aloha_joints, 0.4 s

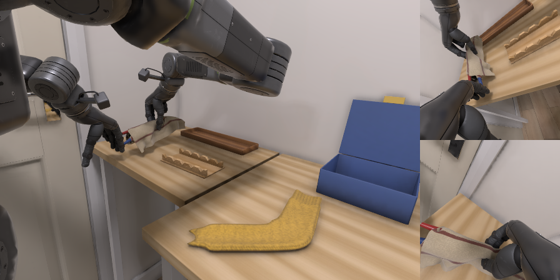R joints 60 55 -63 89 75 -54 -4, 546 -282 77, 0 0 -100, 84 54 0, 9, tips 14 32 125, 24 56 126, 6 56 126, -10 43 56, -22 42 51. L joints 78 1 -102 99 38 -73 74, 383 -147 41, 4 8 -100, -83 56 1, 96, tips 15 12 123, 21 -106 124, 4 -106 125, -13 -107 122, -28 -104 102. Torso joints 328. Base. Camera -242 -285 273, 93 -22 -30, -22 -97 3
[1.363, 0.012, -1.772, 1.735, 0.662, -1.271, 1.291, 1.00, 0.015, 0.012, 0.123, 0.021, -0.106, 0.124, 0.004, -0.106, 0.125, -0.013, -0.107, 0.122, -0.028, -0.104, 0.102, 1.055, 0.965, -1.094, 1.559, 1.312, -0.947, -0.065, 0.09, 0.014, 0.032, 0.125, 0.024, 0.056, 0.126, 0.006, 0.056, 0.126, -0.010, 0.043, 0.056, -0.022, 0.042, 0.051, 0.328, 0.000, 0.000, 0.000]

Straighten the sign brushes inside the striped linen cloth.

[1.366, -0.009, -1.762, 1.692, 0.676, -1.258, 1.268, 1.00, 0.015, 0.012, 0.123, 0.021, -0.106, 0.124, 0.004, -0.106, 0.125, -0.013, -0.107, 0.122, -0.028, -0.104, 0.102, 1.055, 0.965, -1.094, 1.559, 1.312, -0.947, -0.065, 0.01, 0.016, 0.044, 0.121, 0.023, 0.049, 0.124, 0.006, 0.051, 0.123, -0.011, 0.043, 0.056, -0.022, 0.042, 0.052, 0.328, 0.000, 0.000, 0.000]
